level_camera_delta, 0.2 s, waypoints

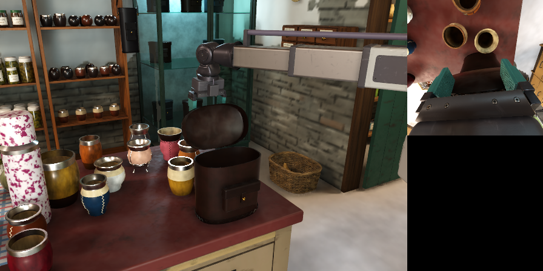R 10 299 1094, -4 100 8, 89 0 45, 94. Base. Camera 616, 0 34 94, 100 0 0

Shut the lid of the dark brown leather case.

R516500469499500499500 B499500500
